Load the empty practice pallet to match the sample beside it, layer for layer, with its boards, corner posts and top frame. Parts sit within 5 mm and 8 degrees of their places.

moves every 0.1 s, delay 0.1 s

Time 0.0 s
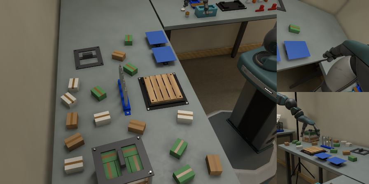C547 R565639514499600500426500568096t515488623i521606624m504606625e652560442

hold
R498500498498500499500
R494501494495500497500
R488502491493500496500
R483502488491500495500
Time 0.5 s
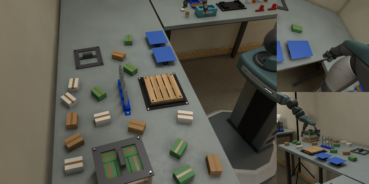C547 R563639513502600495426505568096t515488623i521606624m504606625e650559443

R479503486491500495500
R475503486492499495500
R471502488494498496500
R467502490495498497500
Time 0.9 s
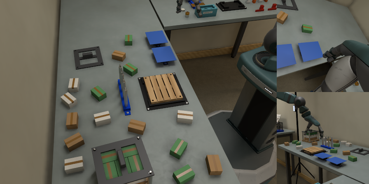C547 R554640507510598483427519565096t515488623i521606624m504606625e643558450

R463504490496497498500
R460505491498496499500
R456506491499496501500
R452507490500495502500
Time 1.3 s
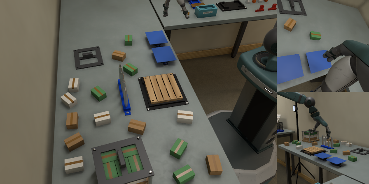C547 R538642504514597478424524560096t515488623i521606624m504606625e630559458

R448509489501494504500
R444511489502493505500
R442512488503492507500
R441513486504492508500
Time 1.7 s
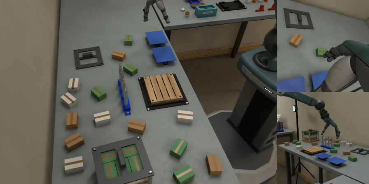C547 R514646500512598481417520553096t515488623i521606624m504606625e614562464

R441514484504492509500
R441516483504492509500
R448515484504492509500
R459512486504494509500
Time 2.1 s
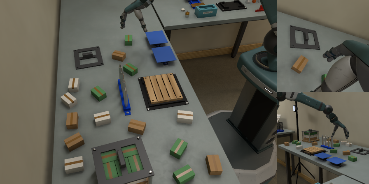C547 R489653494503599488410508543096t515488623i521606624m504606625e597570466

R475507490502496506500
R489502495501498503500
R498500499
hold
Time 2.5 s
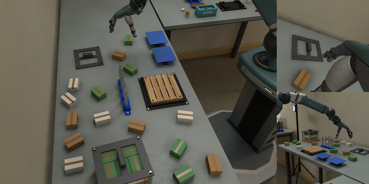C547 R479656491497600491408500538096t515488623i521606624m504606625e590575466

hold
Rm500498500
Ri498500500m500481499
Ri496500500m500456485
Ri495500500m501446462
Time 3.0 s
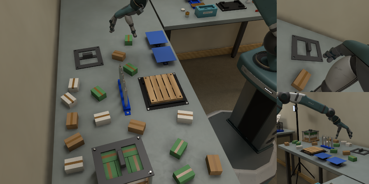C547 R479656491496600491408500538096t515488623i521606624m504600625e590575466

Rm502460457
Ri498500500m502484470
Rm501496488
Rm500499494
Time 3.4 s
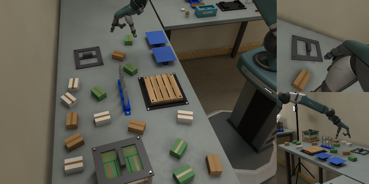C547 R479656491496600491408500538071t515488623i516604624m506544581e590575466

Rt500501500i500499500m500500495
R497507501t500512501i500489501
R493519502t500513501i500487501
R488532503t500507501i500492501
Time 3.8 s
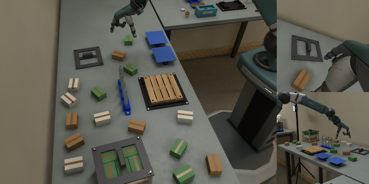C547 R479657491496600491408500538066t515492624i516601625m506544574e589575466

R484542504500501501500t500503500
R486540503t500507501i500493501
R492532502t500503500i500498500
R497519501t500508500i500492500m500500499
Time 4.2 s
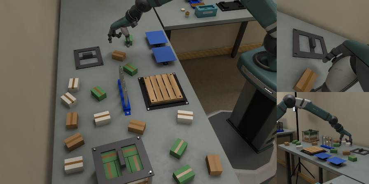C547 R473673492496599490408500539051t515502625i516591626m506544574e581583469

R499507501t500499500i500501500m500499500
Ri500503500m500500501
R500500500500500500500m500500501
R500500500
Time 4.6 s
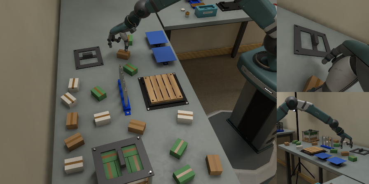C547 R472678493495599491408499539047t515504625i516589626m506543574e578586469

hold
R501499501
R511497504502498499500
R523495509505495498500
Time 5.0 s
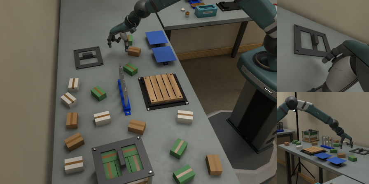C547 R472678493495599491408499539050t515503625i516591626m506544574e578585469

R528498511506494498500
R525503510506494497500
R515504507
R506501503501499499500
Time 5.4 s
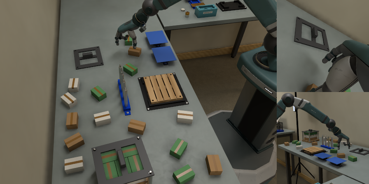C547 R483677497499600499405499531050t515503625i516591626m506544574e584580470

hold
hold
R509497504501500500500
R518495507
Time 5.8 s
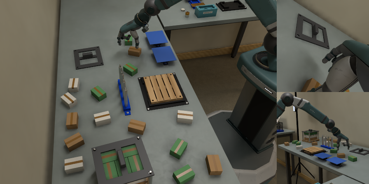C547 R485678498500600500405500530050t515503625i516591626m506544574e586578470

R518498507501500500500
R514504506501500499500
R508504504
hold
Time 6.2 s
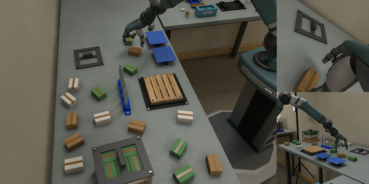C547 R491677500500600502405499531050t515503625i516591626m506544574e590576470

hold
hold
R500509500
R501519500
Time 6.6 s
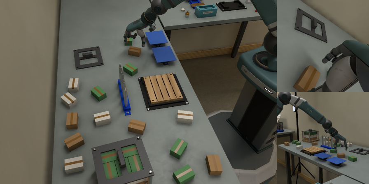C547 R492678501500600502405500531050t515503625i516591626m506544574e590576470

R500521500
R500517500t500502500i500497500
R500513500
R500509500t500502500
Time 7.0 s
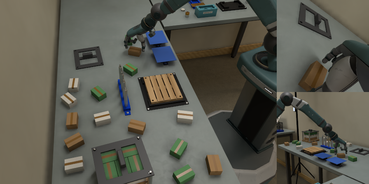C547 R492686501500600502405500531049t515503625i516590626m506544574e586579471

R500505500t500502500i500497500
R500503500t500502500
Rt500502500i500497500
Rt500502500i500497500
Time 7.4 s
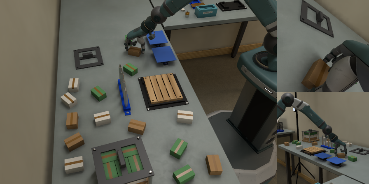C547 R492688501500600502405500531045t515506625i516586626m506544574e585580472

Rt500502500i500497500
Rt500502500i500497500
Rt500502500i500496500
Rt500502500
Rt500503500i500496500
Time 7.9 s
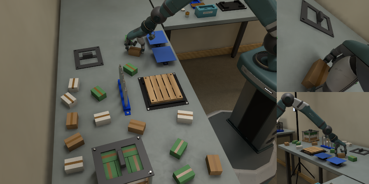C547 R492688501500600502405500531040t515508625i516582626m506544574e585580472

Ri499500500
Rt500501500i500497500m500500499
Rt500506500i500492499m500500497
R500499500t500509499i501488498
R500488499t501510499m500500497
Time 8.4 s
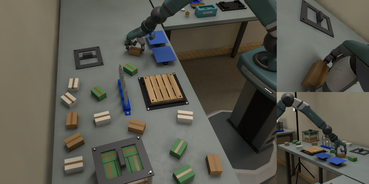C547 R492688501500600502405500531037t515509625i515579626m506544572e585580472

R501475497t501513499i501489499m500500497
R508473486500498500500m500500497
R515478471500496500500m500500497
R523483456500493499500t500512499m500500497
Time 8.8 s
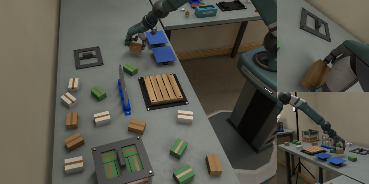C547 R494679496500600502404499528037t515510624i515579625m506544569e590576469

R528486446500490499500
R531489441500489499500m500500497
R531492439500488499500
R531496438500487499500
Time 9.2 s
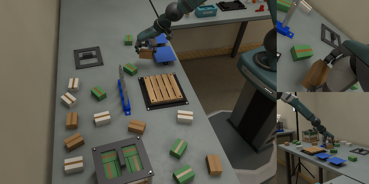C547 R507674473500600503401500514036t515510624i515579626m506544565e602567460

R531499438500486499500m500501498
R531501437500486499500
R531502438500485499500
R526505448500487499500
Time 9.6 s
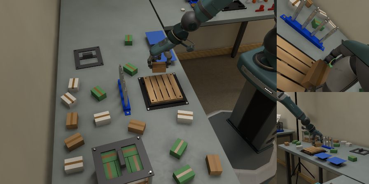C547 R520673448500600504400500493037t515510624i515579626m506545563e613562453

R519509461499491499500
R510508476499495499500
hold
hold
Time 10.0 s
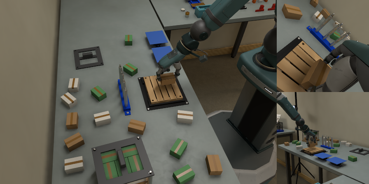C547 R527676435500600504402501481037t515510624i515579626m506545563e617561450

hold
R500500498
hold
hold
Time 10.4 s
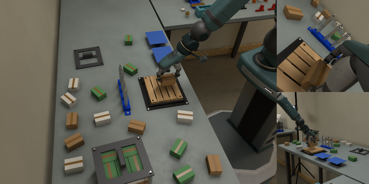C547 R527676434500600504402501481037t515510624i515579626m506545563e617561450

R500500499
hold
hold
R500506500500499501500
R500511499501498502500
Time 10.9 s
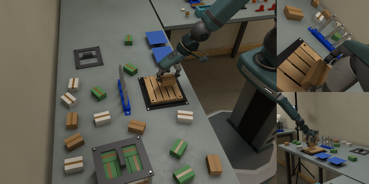C547 R527676434501600503402501481037t515510624i515579626m506545563e617561450

R500512499
R500510500500500500500
R500507501
R500504500
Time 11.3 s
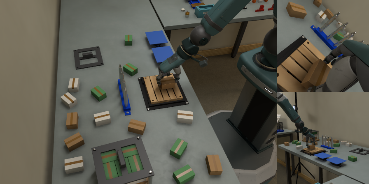C547 R527681434499600504402500480037t515510624i515579626m506545563e613562449

R500502500
R500502500t500508500i501491499
Rt500503500i500497500
Rt500499500i500501500
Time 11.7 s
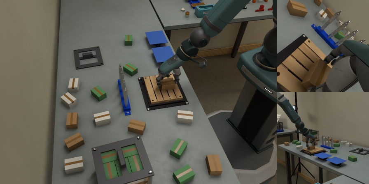C547 R527682434499600504402500480037t515510624i515579626m506545563e612563449

Rt500497500i500503500
Rt500496500i500504500
hold
Rt501500500i500504500m500499503
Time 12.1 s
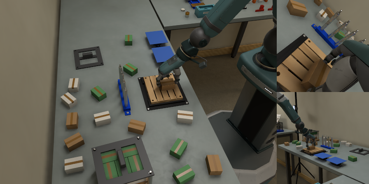C547 R527682434499600504402500480042t515507624i515582626m506545563e612563449

Rt500501500m500499507
Rt500502500m500498507
Rm500500506
Rm500500505
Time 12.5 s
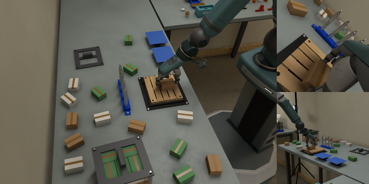C547 R527682434499600504402500480043t515507624i515586626m506543569e612563449

hold
hold
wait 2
R500500501
hold
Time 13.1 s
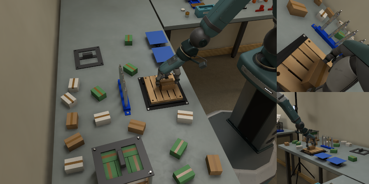C547 R527682434499600504402500480042t515507624i515586626m506543574e612563449

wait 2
Rt500504500i500496500
hold
Rt500504500i500496500
Rt500504500i500496500
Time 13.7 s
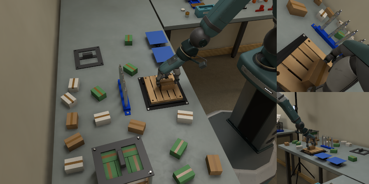C547 R527682434499600504402500480037t515511624i515582626m506543574e612563449

Rt500501500i500499500
Rt500504500i500495500m500500499
Rt501509499i501491499m500500497
Rt501511499i501489499
Rt501512499i501488499m500500497
Rm500500497
Rm500500497
Rt500512499m500500497
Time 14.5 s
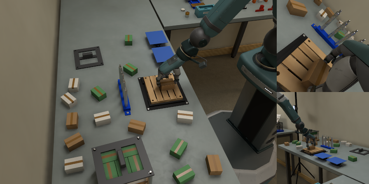C547 R527682434499600504402500480035t515512624i515581626m506543570e612563449

hold
R501499501m500500497
R501499502
R501500502t501512499m500500497
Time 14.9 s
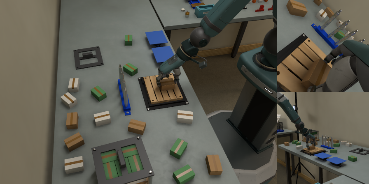C547 R527682434499600504402500480035t515512624i515581626m506543566e612563449

R500500502500500499500
R500500502t500506500i500494500m500500499
Rt499500500i500499500m500500501
R500500501500500500500t500498500i500502500
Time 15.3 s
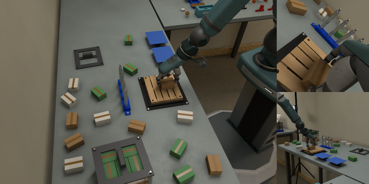C547 R527682435500600505402501480036t515511624i515581626m506543564e612562449

Rt500496500i500504500
Rm500500501
Rm500500501
Ri500501500m500500505
Rm500500506
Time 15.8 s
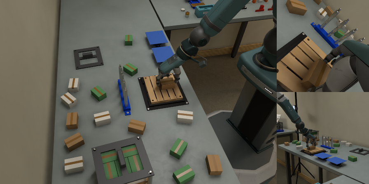C547 R527682435500600505402501480042t515507624i515585626m506543565e612562449

Rm500500506
Rm500500504
Rt500501500m500500503
R501492500
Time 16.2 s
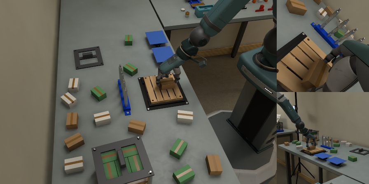C547 R527682435500600505402501480042t515507624i515585626m506543572e612562449

R501476500
R500466500
R500464500
R500473501
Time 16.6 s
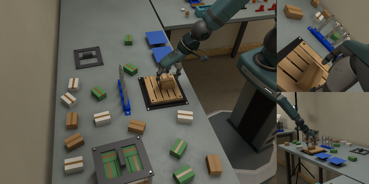C547 R528673435499600505402500480042t515508624i515585626m506543574e619560450

R501487501
R500497500
hold
hold
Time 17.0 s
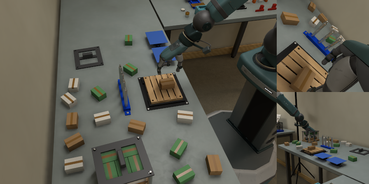C547 R528666435500600505402501480042t515508624i515585626m506543574e625559451

B504500500
B517500500
B532500500
B543500500
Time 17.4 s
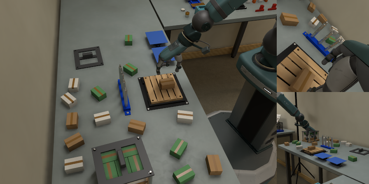C547 R526666434499600505402500480042t515508624i515585626m506543574e622559450

B546500500
B541500500
B529500500
B513500500
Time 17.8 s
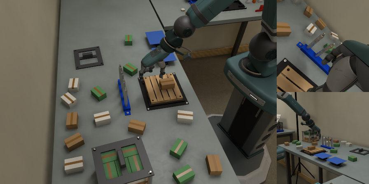C547 R508667426500600505402501480042t515508624i515585626m506543574e605559441

hold
hold
R496485496t500494500i500507500 B501500500
R488471490500499499500
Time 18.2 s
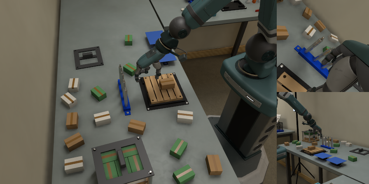C547 R505666424500600505402501480042t515508624i515585626m506543574e602559440

R477468480500497499500
R465473469499496499500
R457488461499495498500
R454503458499495498500
